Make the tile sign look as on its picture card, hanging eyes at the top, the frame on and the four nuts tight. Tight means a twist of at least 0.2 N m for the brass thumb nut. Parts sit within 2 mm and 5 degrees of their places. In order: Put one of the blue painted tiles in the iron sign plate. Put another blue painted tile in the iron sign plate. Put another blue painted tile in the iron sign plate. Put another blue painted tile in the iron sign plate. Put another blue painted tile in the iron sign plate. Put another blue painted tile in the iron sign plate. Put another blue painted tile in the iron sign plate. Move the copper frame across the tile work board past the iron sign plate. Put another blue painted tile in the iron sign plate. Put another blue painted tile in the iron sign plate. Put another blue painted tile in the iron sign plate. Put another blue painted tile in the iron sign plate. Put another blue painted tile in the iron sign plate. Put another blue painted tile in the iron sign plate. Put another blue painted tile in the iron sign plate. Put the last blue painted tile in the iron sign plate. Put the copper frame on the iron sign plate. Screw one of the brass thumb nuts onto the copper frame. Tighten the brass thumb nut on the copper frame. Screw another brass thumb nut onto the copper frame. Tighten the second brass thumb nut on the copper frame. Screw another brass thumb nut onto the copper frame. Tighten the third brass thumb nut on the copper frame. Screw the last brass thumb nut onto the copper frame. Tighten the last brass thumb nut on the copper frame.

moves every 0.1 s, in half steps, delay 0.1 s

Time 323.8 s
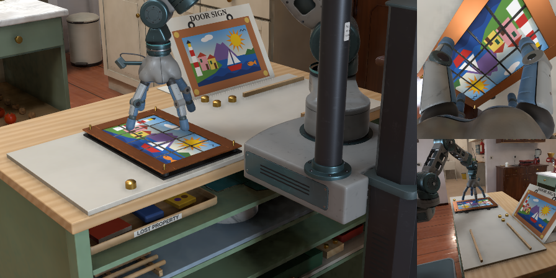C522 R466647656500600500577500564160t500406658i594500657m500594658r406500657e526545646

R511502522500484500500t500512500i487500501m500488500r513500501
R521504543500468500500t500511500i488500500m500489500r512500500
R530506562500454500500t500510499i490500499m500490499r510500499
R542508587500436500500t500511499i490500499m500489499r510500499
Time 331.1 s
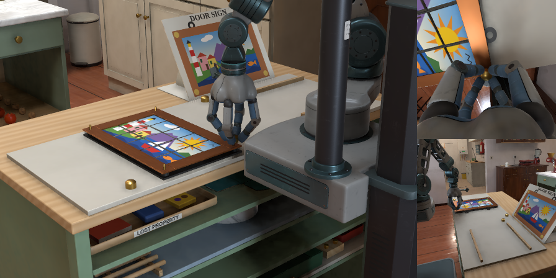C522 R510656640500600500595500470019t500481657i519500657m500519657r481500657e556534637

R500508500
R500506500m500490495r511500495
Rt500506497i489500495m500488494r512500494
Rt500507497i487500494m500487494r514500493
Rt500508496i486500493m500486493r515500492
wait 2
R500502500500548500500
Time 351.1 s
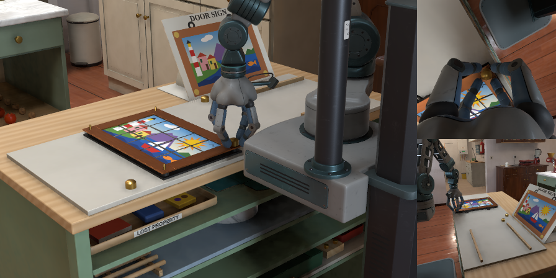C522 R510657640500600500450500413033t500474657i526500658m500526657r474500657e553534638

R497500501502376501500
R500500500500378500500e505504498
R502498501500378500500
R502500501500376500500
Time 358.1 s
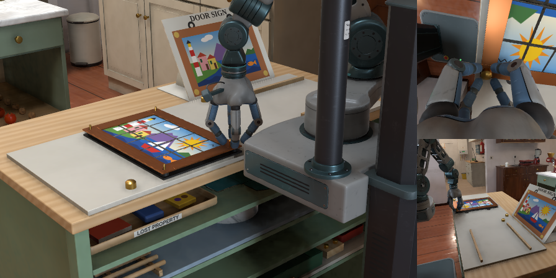C522 R510657640500600500483500599032t500474657i525500658m500525657r475500657e555535637

R500500500500376500500
R502500501500378500500e497502501
R500500500500392500500
R500500500500410500500
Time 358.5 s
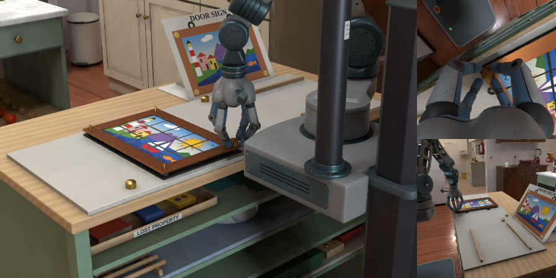C522 R510657640500600500413500548032t500474658i526500658m500526657r474500657e554534637

R498500499500446500500
hold
hold
R502500501
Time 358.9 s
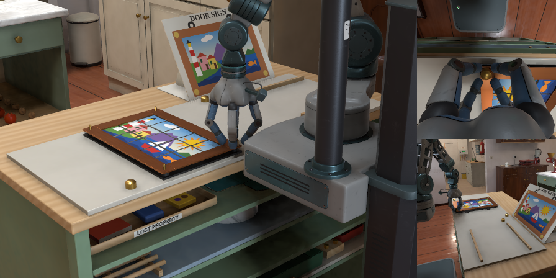C522 R510657640500600500400500508032t500474658i526500658m500526657r474500657e553534638

hold
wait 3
R500502500
hold
hold
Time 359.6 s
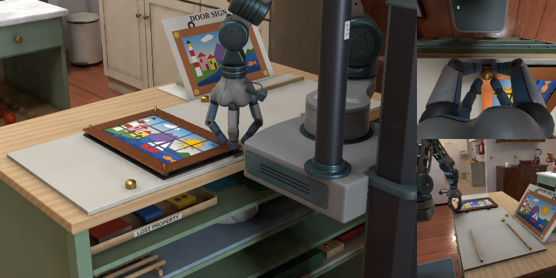C522 R510657640500600500400500508032t500474658i526500658m500526657r474500657e553534638

hold
Rt500505500i495500500m500495500r505500500
R500498500
Rt500506500i495500500m500495500r505500500
R500500500500506500500t500505500i495500500m500495500r505500500
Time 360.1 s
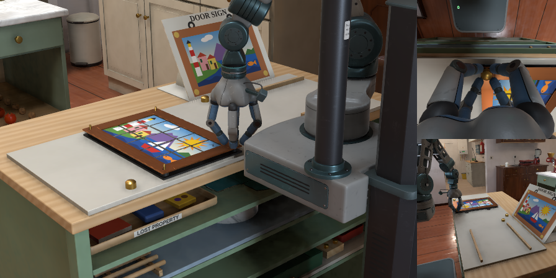C522 R510657640500600500400500508025t500478658i522500658m500522658r478500657e553534638

R500500500500542500500t500503498i496500498m500496498r504500498
R500500500500580500500t500507496i489500494m500488494r511500494
R500500500500606500500t500511493i483500490m500482490r517500490
R500500500500618500500t500513493i479500489m500479488r520500489
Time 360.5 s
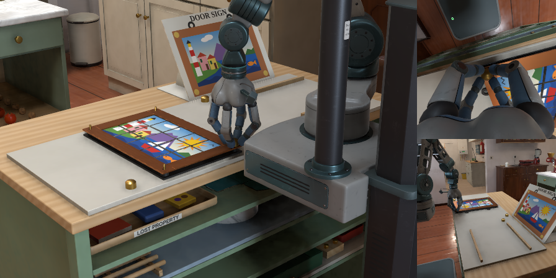C522 R510657640500600500411500545020t500481657i520500657m500520657r480500657e553534638

R500498500500624500500t500515492i476500486m500475485r523500486e509506493
R500498500500626500500t500515492i475500486m500474485r524500486
R500498500500626500500
R500498500500624500500r524500486
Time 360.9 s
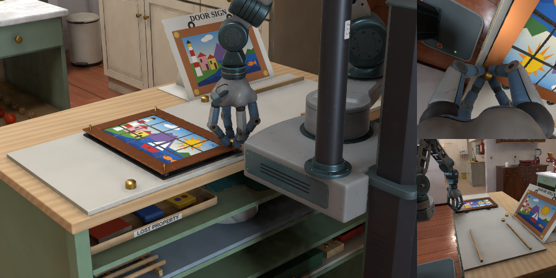C522 R510658640500600500478500598018t500482656i519500656m500519657r481500656e554535637

R502496501500618500500
R502498501500604500500
R502498501500566500500
hold
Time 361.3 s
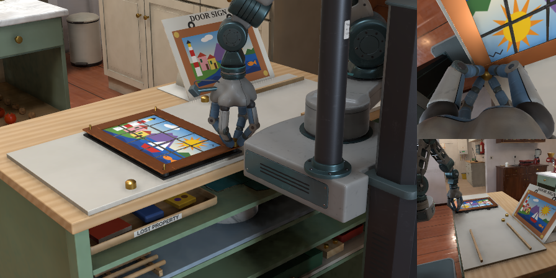C522 R510658640500600500552500585018t500482656i519500656m500519657r481500656e555536636

R502498501
R502498501500504500500
hold
hold
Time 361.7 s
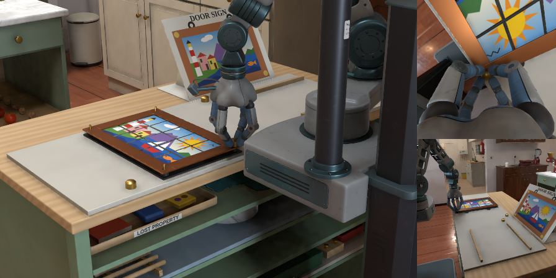C522 R510658640500600500556500583019t500482656i519500657m500519657r481500656e555536636

R502498501500518500500
R502498501500532500500e509504495
R502498501500540500500
R502498501500542500500
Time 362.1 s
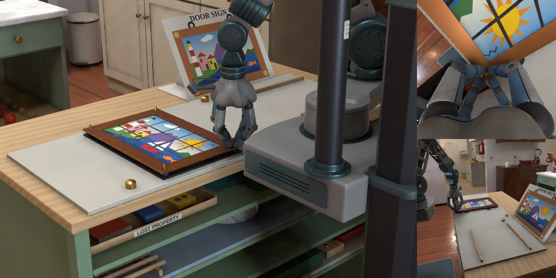C522 R510658640500600500567500574018t500482656i518500656m500519657r481500656e556536636

R502498501500542500500
R503498499500542500500
R503498499500542500500
R503498499500538500500
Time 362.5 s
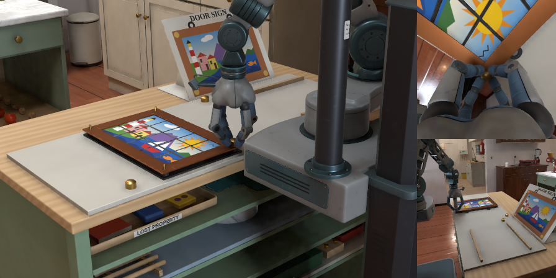C522 R510658640500600500585500552018t500482656i518500657m500519657r481500656e556537635

R500498500500526500500
hold
hold
hold
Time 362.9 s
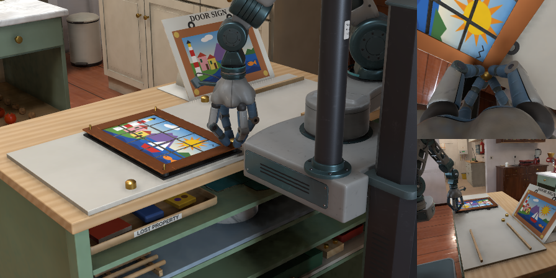C522 R510658640500600500592500540019t500481656i518500656m500519657r480500657e556537635

Rt500507496i488500493m500486493r513500493
Rt500499500i501500500m500499500r501500500
Rt500498500i502500500m500502500r498500500
Rt500496500i504500500m500504500r496500500
Rt500492500i509500500m500510500r491500500
Rt500490501i511500500m500510500r491500500
Rt500493501i508500500m500507500
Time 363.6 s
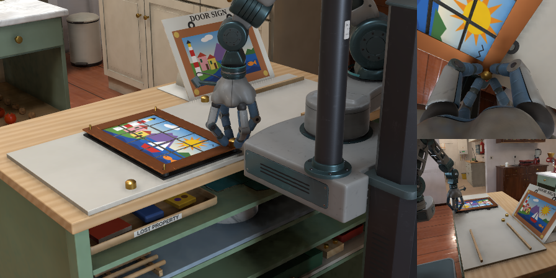C522 R510657640500600500592500539032t500474656i525500657m500526657r474500657e556537635

R500500500r497500500
R500494500
R500482500
R500470504500496500500
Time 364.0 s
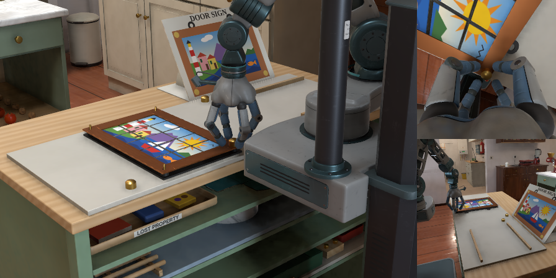C522 R510656640500600500592500539042t500469657i531500657m500531657r470500657e557537635

R501460513500492500500
R500464530500484500500
R501480550500472500500
R502496574501458498500
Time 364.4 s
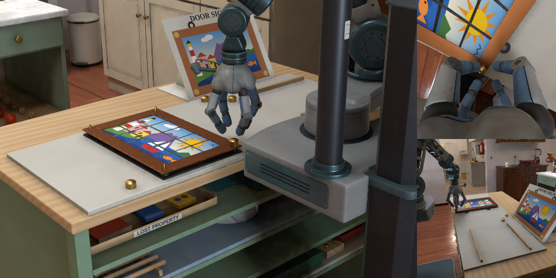C522 R511649644499600500588501547042t500469657i531500657m500531657r470500657e562534635

R502502596501446498500
R502502609500438500500
R501500617500432500500
R502498622500430500500
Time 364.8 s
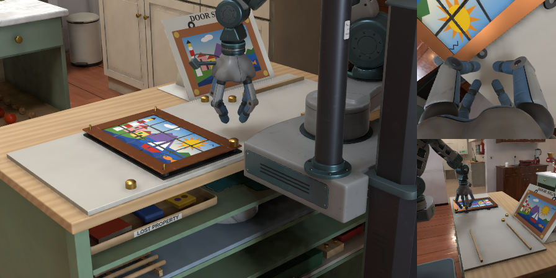C522 R511649665500600499563501578042t500469657i531500657m500531657r470500657e560535642

R502498626502430501500e489524554
R504498627502430501500e490530554
R505498625502428501500
R501500624502428501500
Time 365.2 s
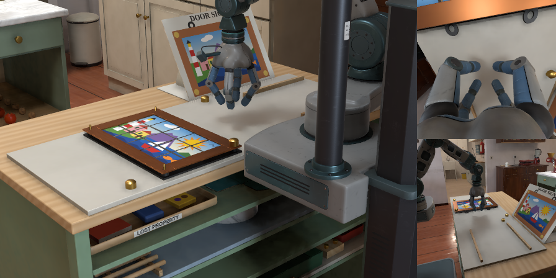C522 R512649691500600499517501598042t500469657i531500657m500531657r470500657e558540654

R500502621502428501500
R501502619502430501500
R503502614502434501500
R501506602503442499500
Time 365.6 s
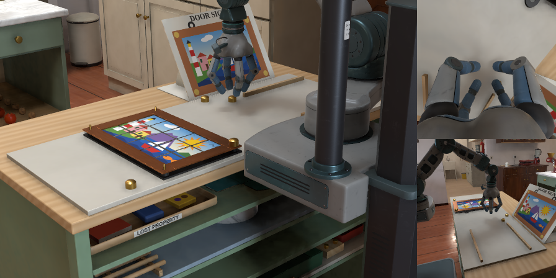C522 R512649717500600499467501594042t500469657i531500657m500531657r470500657e554547668

R498514584503452499500
R496522561502464501500
R499528539502476501500
R500524522502488501500
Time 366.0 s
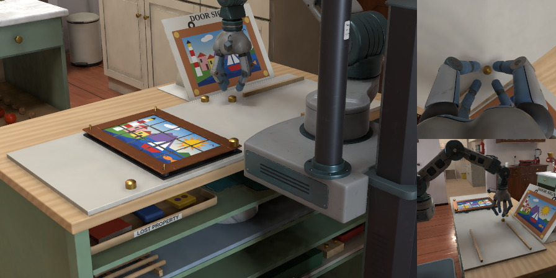C522 R512652733500600499439501579042t500469657i531500657m500531657r470500657e550556679

hold
R499502502502498501500
hold
hold
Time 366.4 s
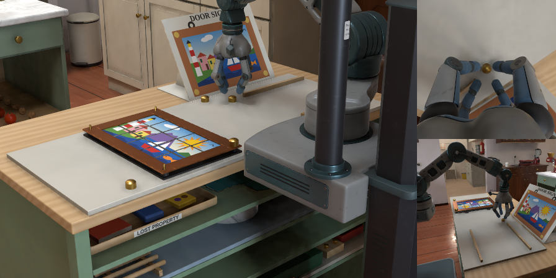C522 R512655735500600500436500577042t500469657i531500657m500531657r470500657e549558681

R498520499
R498538499e497524507
R499540502
R502526501
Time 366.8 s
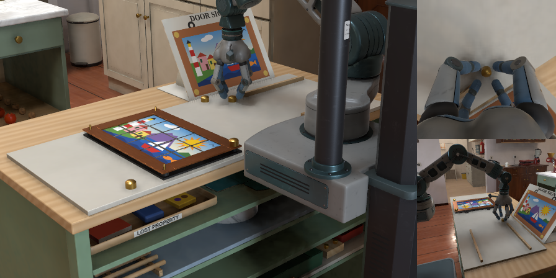C522 R512660734500600500436500577042t500469657i531500657m500531657r470500657e549560682

R500514500
hold
hold
Rt500505500i496500500m500495500r505500500
Rt500511500i490500500m500489500r511500500
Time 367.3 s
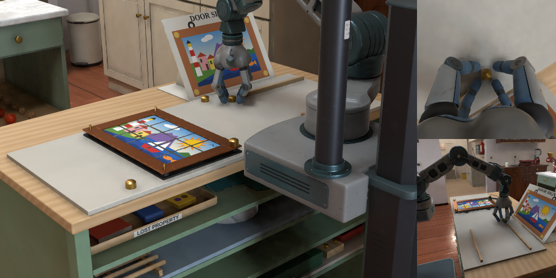C522 R512662735500600500436500577042t500469657i531500657m500531657r470500657e549562683

Rt500512500i490500500m500489500
Rt500505500i490500500m500496500r504500500
Rt500504500i496500500m500496500r504500500
R500500500t500501500i501500500m500499500r501500500
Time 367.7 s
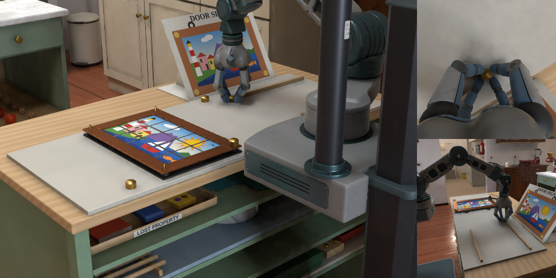C522 R512662735500600500436500577023t500479658i521500657m500522658r479500657e549562683

R500496500t500505498i496500498m500493497r506500498
R499488502t500508496i490500495m500488494r511500495
R500476500r510500495
R494462498500492500500t500506497i491500496
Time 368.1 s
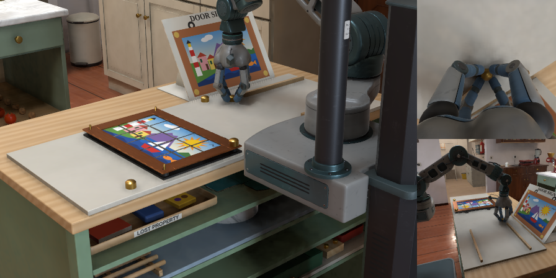C522 R512661735500600500436500577021t500481657i520500657m500521657r480500657e549562682

R488454493500482500500i492500496
R476452486500462500500
R463456478500444500500
R449470472501422498500
